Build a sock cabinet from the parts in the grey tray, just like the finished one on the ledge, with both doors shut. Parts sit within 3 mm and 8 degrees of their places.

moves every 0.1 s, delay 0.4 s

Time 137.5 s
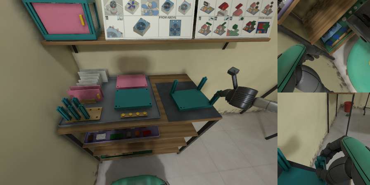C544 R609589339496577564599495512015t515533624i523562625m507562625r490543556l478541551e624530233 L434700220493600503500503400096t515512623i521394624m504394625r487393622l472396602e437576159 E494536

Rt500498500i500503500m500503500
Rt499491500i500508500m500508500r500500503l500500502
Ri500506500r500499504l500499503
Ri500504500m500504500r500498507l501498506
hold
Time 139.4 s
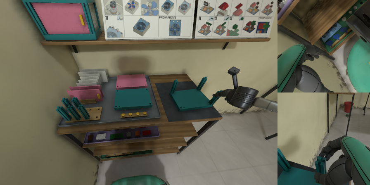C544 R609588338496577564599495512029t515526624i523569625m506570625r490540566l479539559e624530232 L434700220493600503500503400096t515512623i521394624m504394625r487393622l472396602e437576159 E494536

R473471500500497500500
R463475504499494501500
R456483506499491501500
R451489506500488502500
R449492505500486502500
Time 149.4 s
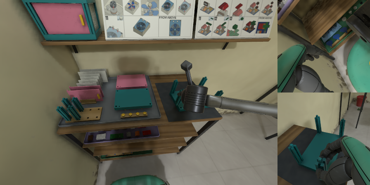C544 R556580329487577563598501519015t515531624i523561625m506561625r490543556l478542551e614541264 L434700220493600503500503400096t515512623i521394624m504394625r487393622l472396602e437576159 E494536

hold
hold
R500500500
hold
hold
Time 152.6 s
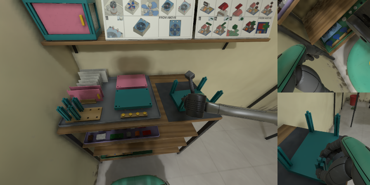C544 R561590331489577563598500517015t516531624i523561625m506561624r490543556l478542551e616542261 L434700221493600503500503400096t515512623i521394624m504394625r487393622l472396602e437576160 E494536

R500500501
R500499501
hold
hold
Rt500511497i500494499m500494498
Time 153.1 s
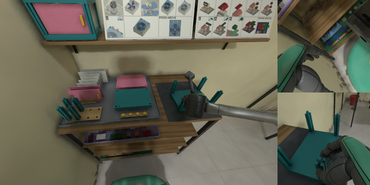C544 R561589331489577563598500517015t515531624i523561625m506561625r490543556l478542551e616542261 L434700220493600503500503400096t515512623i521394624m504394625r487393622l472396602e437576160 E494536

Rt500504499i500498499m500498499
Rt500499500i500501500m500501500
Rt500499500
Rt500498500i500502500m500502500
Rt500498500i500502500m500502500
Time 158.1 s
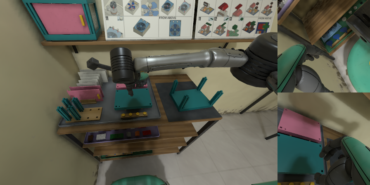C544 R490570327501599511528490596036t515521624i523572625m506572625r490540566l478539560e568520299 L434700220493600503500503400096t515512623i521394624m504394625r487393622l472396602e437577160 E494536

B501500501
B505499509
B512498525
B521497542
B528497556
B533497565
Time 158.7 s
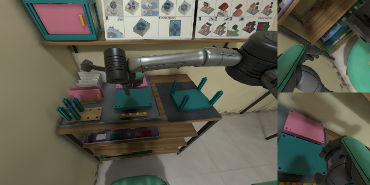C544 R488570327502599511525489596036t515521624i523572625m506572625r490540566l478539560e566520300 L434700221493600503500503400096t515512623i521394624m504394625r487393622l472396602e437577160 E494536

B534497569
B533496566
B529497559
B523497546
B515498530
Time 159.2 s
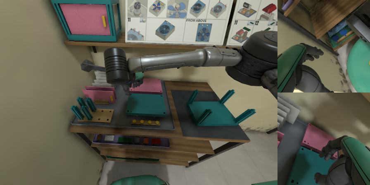C544 R488570327502599510525489596036t515521624i523572625m506572625r490540566l478539560e566520299 L434700220493600503500503400096t515512623i521394624m504394625r487393622l472396602e436577159 E494536

hold
hold
hold
hold
hold
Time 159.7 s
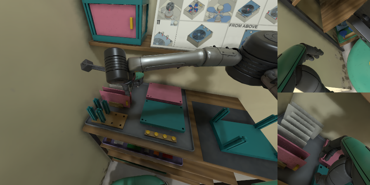C545 R488570327502599510525490596036t515521624i523572625m506572625r490540566l478539560e566520298 L434700220493600503500503400096t515512623i521394624m504394625r487393622l472396602e437576159 E494536

hold
hold
hold
R497501505t500503500i500497500m500496500
R494504513t500509500i500491500m500491500
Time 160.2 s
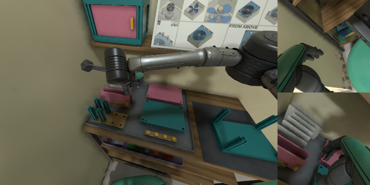C544 R488570327502599511525489596036t515521624i523572625m506572625r490540566l478539560e566520299 L434700220493600503500503400096t515512623i521394624m504394625r487393622l472396602e437577159 E494536

R489508524t500511500i500489500m500488500
R485510533t500509500i500495500m500495500
R481511539501500500500t500503500i500496500m500496500
R480511541t500502500
R481512541501499500500m500497499r500500499
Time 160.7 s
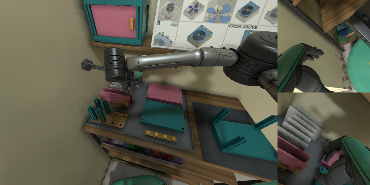C544 R486571332502599510525489596020t515529624i524564625m506564625r490540566l478539560e564521300 L434700220493600503500503400096t515512623i521394624m504394625r487393622l472396602e437577160 E494536

R483512540501499500500t500501500i500499500m500499500r501500500
R487510535t500503499i500498499m500498499
R491509530502500500500t501509498i499495499m500496499r500500498l501501498
R495507525t500500501i500500501m500501500r499500500l501500500
R498506522t500497501i500502501m500502501
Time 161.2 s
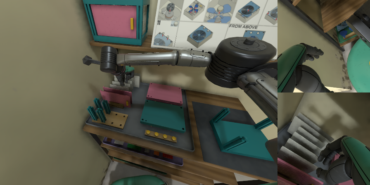C544 R476578352503599510525489596012t515533624i524560625m506560625r490540566l478539560e552524301 L434700220493600503500503400096t515512623i521394624m504394625r487393622l472396602e437577160 E494536

R499505520r500500501l500500501
R499505518t500498500
R499503513
R499502508
R499501504
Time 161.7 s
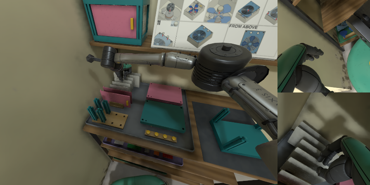C544 R474582366503599512525488596011t515534624i523560626m506560625r490540566l479539560e544527301 L434700220493600503500503400096t515512623i521394624m504394625r487393622l472396602e437577160 E494536

hold
hold
hold
R501501500
R501503501
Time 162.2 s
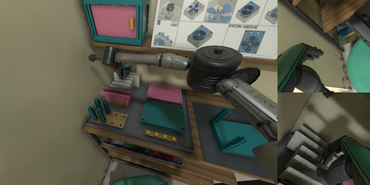C544 R473583370503599512525488596011t515534624i523560626m506560625r490540566l479539560e542528301 L434700220493600503500503400096t515512623i521394624m504394625r487393622l472396602e437577160 E494536

R502505501
R501506501
R501506500
R500505500
R500505500
R500505500
R500505499
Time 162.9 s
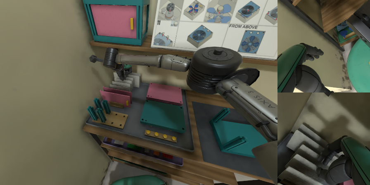C544 R474585370503599512525488596011t515534624i523560626m506560625r490540566l479539560e542530301 L434700220493600503500503400096t515512623i521394624m504394625r487393622l472396602e437577160 E494536

R500505499
R500505500
R500503500
hold
hold
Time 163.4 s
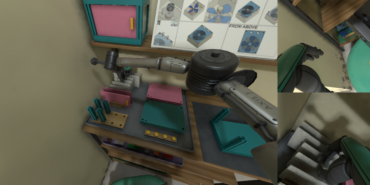C544 R474588370503599512525487596011t515534624i523560626m506560625r490540566l479539560e542531301 L434700220493600503500503400096t515512623i521394624m504394625r487393622l472396602e437577160 E494536

R500501500
R500502500t500502500i500496500m500497500
Rt500505500i500494500m500495500
Ri500494500m500495500
R500500500t500504500i500494500m500495500
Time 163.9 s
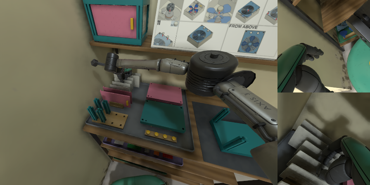C544 R474589370503599512525488596011t515534624i523560626m506560625r490540566l479539560e542531301 L434700220493600503500503400096t515512623i521394624m504394625r487393622l472396602e437577160 E494536

Ri500495500m500495500
Rt500505498i500497498m500498498r500500499l500500499
Rt501511496i499495497m500497497r500500497l500500497
Rt502515494i498494497m499496497
Rr500500497l501500497
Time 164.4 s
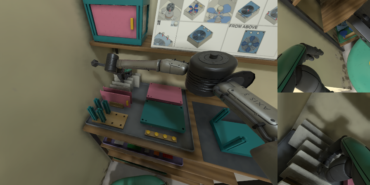C544 R474589370503599512525487596001t515537625i524553626m506553626r490540566l479539560e542531301 L434700220493600503500503400096t515512623i521394624m504394625r487393622l472396602e437577160 E494536

Ri498492497m499494497r500500497l501501498
Rt501512496l501501498
Rr500500497l500500498
hold
Rr500501497l500500498
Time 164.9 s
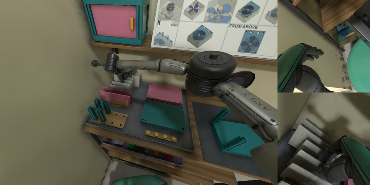C544 R474589370503599512525488596000t515540624i524554626m506554625r490540562l479539556e542532301 L434700220493600503500503400096t515512623i521394624m504394625r487393622l472396602e437577160 E494536

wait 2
R501497500r500501498l500501498
R501495500
R500492500
R500490500r499501499l500501499
R500488499
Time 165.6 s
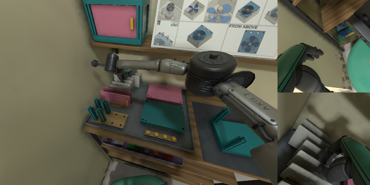C544 R474589370503599512525487596000t515539624i524553626m506554625r490541557l478541552e542531301 L434700220493600503500503400096t515512623i521394624m504394625r487393622l472396602e437577159 E494536

R501488499
R502487499
R502487498
R501489498
R501492498
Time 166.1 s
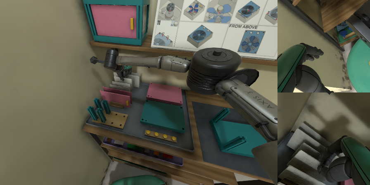C544 R474584370503599512525488596000t515539624i524553626m506554625r490542556l478542551e543529301 L434700220493600503500503400096t515512623i521394624m504394625r487393622l472396602e437577160 E494536

R501496499499500500500
hold
hold
R505500498
R512499497
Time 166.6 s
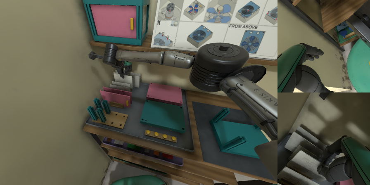C544 R475580369503599512524488596000t515539624i524553626m506554625r490542556l478542551e544527301 L434700220493600503500503400096t515512623i521394624m504394625r487393622l472396602e437577160 E494536

R523499495
R531499492
R537499490
R539499490
R540499490
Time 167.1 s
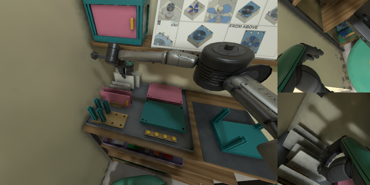C544 R480580368503599512525488596000t515539624i524553626m506554625r490542556l478542551e550526301 L434700220493600503500503400096t515512623i521394624m504394625r487393622l472396602e437577160 E494536

R540498490
R539498490
R538499489t502513495i498492496m500495498r500501500
R534499485
R529497480
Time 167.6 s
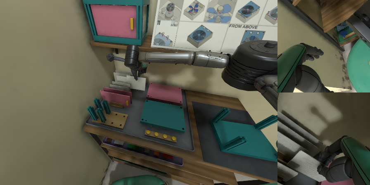C544 R499579362503599512525488596000t515539624i524553626m506554625r490542556l478542551e570524298 L434700220493600503500503400096t515512623i521394624m504394625r487393622l472396602e437577160 E494536

R519494469
R510491459
R504488454500501500500
R502485455500504500500
R503480461499509500500
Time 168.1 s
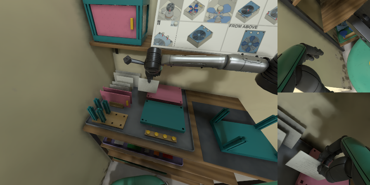C544 R515578353503599512525488596000t515539624i524553625m506554625r490543556l478542550e587523291 L434700220493600503500503400096t515512623i521394624m504394625r487393622l472396602e436577159 E494536

R505475467499513499500
R507470471499516499500
R508467473499517499500e491475500
R508467474499518500500e490465496
R507469476499517500500e490463494
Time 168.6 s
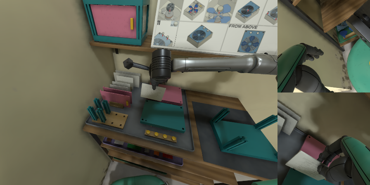C544 R518569332503599512535487593000t515539624i524553625m506554625r490543556l478542550e592520288 L434700220493600503500503400096t515512623i521394624m504394625r487393622l472396602e437577160 E494536

R506477481498513499500e492472494
R504483489499509499500e494480495
R502492495
hold
hold
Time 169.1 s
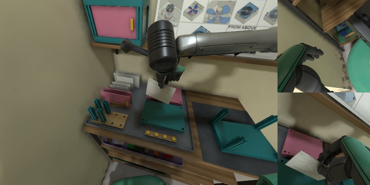C544 R522555319506599510559488580000t515539624i524553625m506554625r490543556l478542550e588506286 L434700221493600503500503400096t515512623i521394624m504394625r487393622l472396602e437577160 E494536

R500499500
hold
B497496493
B490489481
B483480468
Rt503513495i498492497m500494497 B476474456
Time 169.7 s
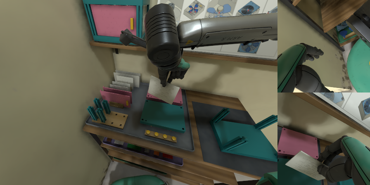C544 R522552318508599509562488577000t515539624i524553625m506554625r490543556l478542550e587503285 L434700220493600503500503400096t515512623i521394624m504394625r487393622l472396602e437577160 E494536

B471469447
B468466441
B468465440
B469467442
B471470448
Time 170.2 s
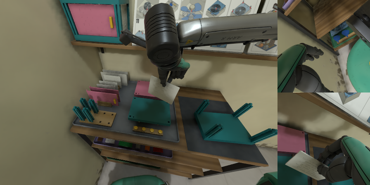C545 R522552318508599509562488577000t515539624i524553625m507554625r490543556l478542550e587503285 L434700220493600503500503400096t515512623i521394624m504394625r487393622l472396602e436576159 E494536

B476475456
B483481468
B491489481
hold
hold
